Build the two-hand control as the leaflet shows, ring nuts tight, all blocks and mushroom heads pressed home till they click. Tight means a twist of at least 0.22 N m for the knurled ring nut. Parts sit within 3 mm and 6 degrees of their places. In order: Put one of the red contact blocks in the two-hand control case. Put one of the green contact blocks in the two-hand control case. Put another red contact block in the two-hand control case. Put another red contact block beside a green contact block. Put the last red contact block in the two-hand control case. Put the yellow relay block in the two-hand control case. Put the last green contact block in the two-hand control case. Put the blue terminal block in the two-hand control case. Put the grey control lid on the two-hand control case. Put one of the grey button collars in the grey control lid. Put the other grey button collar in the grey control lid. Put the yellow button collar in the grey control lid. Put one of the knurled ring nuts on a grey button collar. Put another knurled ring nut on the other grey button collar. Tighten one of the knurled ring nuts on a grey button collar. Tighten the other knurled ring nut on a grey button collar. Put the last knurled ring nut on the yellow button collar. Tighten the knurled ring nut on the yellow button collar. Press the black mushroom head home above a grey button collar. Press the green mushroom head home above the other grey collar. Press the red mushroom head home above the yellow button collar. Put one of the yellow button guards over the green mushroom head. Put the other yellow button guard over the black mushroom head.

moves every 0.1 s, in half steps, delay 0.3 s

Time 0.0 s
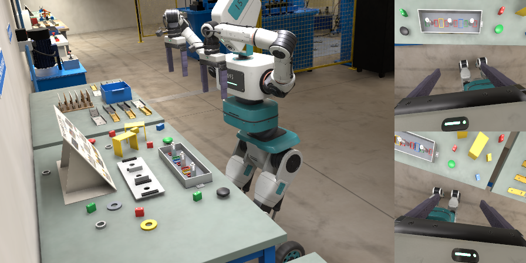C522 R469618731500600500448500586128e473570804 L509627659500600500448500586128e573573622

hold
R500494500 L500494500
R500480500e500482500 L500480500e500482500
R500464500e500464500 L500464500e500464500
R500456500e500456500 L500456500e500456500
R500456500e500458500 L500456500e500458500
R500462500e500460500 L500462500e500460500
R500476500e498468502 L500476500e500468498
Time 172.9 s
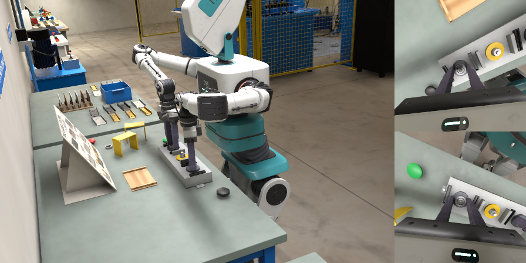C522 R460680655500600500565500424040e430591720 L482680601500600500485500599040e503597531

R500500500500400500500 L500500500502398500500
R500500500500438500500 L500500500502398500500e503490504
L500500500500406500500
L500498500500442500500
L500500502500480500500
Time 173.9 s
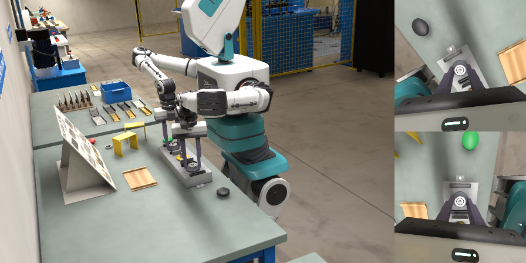C522 R460680655500600500597500524040e429593721 L482680601500600500400500499040e503594532

hold
hold
hold
hold
R500500500500546500500 L500500500500544500500
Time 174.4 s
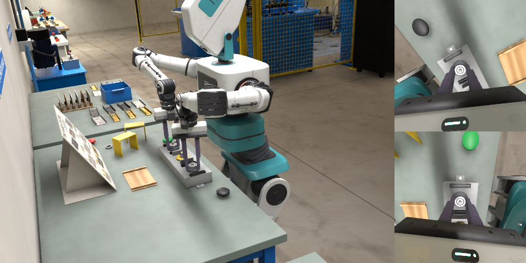C522 R460680655500600500597500524032e429593721 L482680601500600500400500499033e503594531

R500500500500592500500e502492500 L500500500500588500500
R500500500500606500500 L500500500500600500500
R500500500500608500500 L500500500500600500500
R498500500500608500500e502488500 L500500500500602500500e500502498
R498500500500608500500 L500500500500602500500
R498500500500608500500 L500500500500602500500
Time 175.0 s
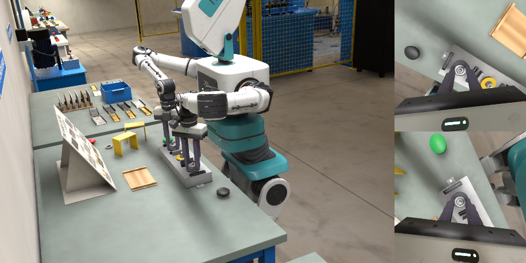C522 R460680655500600500592500460032e429592721 L482680601500600500418500557033e503596531

R498500500500608500500e504488499 L500500500500602500500
R498500500500610500500 L502500498500602500500
R498500500500610500500 L502500498500602500500e502500500
R498500502500608500500 L502500498500602500500
R498500502500608500500e506486499 L502500498500602500500
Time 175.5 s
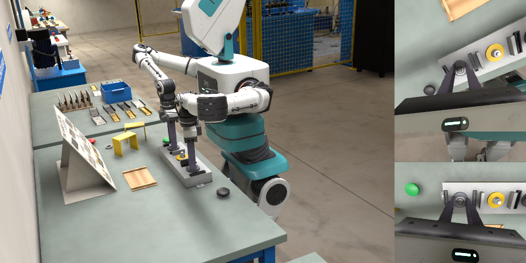C522 R461680655500600500513500401032e430590720 L482680602500600500501500600033e503598531

R498500502502608500500 L502500498498602500500
R498500502502608500500 L502498498498602500500
R498500502502608500500e505484495 L500498498498602500500e500500500
R498500502502608500500 L499498496498602500500
R498500502502608500500 L499498496498600500500
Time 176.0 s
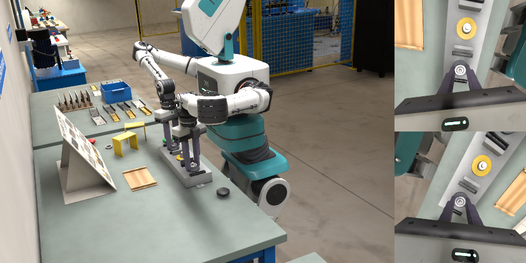C522 R460680655501600499421500439032e431587720 L482680602500600501584500555033e503599530

R498500502502608500500e505484493 L499498496498600500500e500500500
R500500502502608500500 L499498496498602502500
R500500502502608500500 L499498496498602502500
R500500502502608500500e507484495 L499498496500602500500e500500498
R500500502500608500500 L497498496500602500500
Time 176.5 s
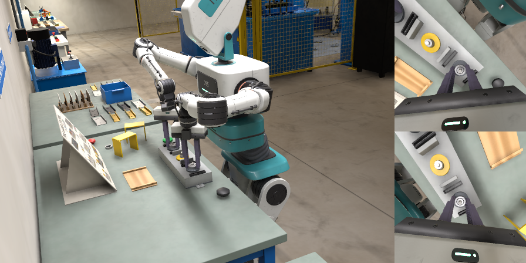C522 R460680655500600499407500537032e432583719 L482680602500600500592500462033e503600530

R500500502500608500500 L498498498500602502500
R500500502500608500500e507480495 L498498498500602502500
R500500502500608498500 L498498498500600502500
R500500502500608498500e509480492 L498498498500600502500e504498501
R500500502500608500500 L498498498500602502500
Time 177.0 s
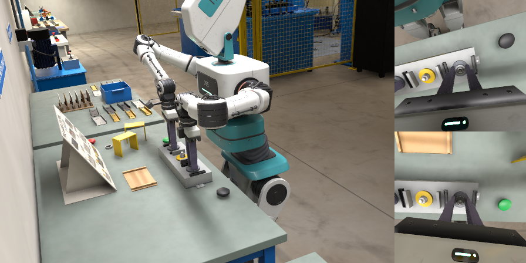C522 R460680655500600500484500599032e434580717 L482680602501600500519500402033e503602530

R500500502500602500500 L498498498500602502500
R500500502500562500500 L498498498500602500500
R500500500500520500510 L498498498500594500510e502498500
R500500500500504500508 L498498500500558500508
L498498500500520500500
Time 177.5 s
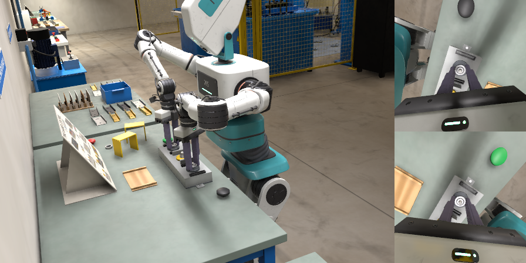C522 R460680655500600500573500569032e436574715 L482680601500600500430500429033e503603530

hold
hold
hold
hold
hold
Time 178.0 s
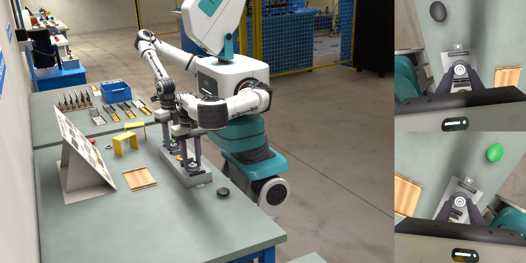C522 R460680655500600500575500566042e436574715 L482680601500600500409500458041e503602530

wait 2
R500500500500456500500e498504500 L500500500500458500500
R500500500500412500500 L500500500500414500500
R500500500500400500500 L500500500500400500500
R500500500502400500500e491516506 L500500500500400500500
R500500500500398500500 L500498500500400500500
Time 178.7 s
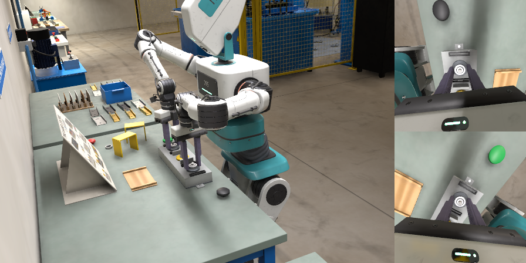C522 R460680655500600500565500576040e436574715 L482680601500600500416500446041e503602530

R502500500500398500500e495512505 L502498500500400500500e500490502
R500500502500400500500 L500500500500400500500
R500500500500400500500 L500500500500400500500
R500500498500398500500e494512503 L500500500500400500500
R500500500500398502500 L500500500500400500500
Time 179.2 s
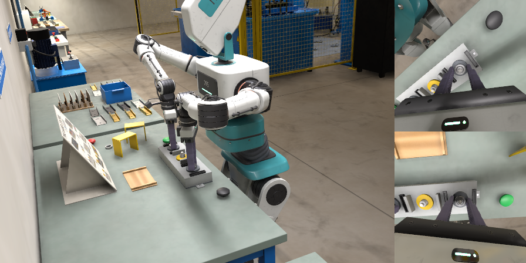C522 R460680655500600499484501599040e434579717 L482680601500600500486500401041e503601530

R500500502500398502500 L500500500500400500500e500490500
R500500500500398500500 L500500500500400500500
R500500500500400500500 L500500500500400500500
R500500500500400500500e498508502 L500500500500400500500
R500498500500398500500 L500500500500400500500e500494500
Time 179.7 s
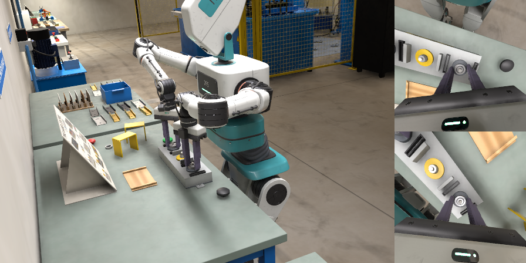C522 R460680655500600500406500533040e432583718 L482680601500600500579500439041e503600530

R500498500500398500500 L500500500500400498500
R500500500500400500500 L500500500500400498500e498490502
R500500500500406500500 L500500500500408500500
R500500500500442502500 L500498500500444502500
L500500500500480500500
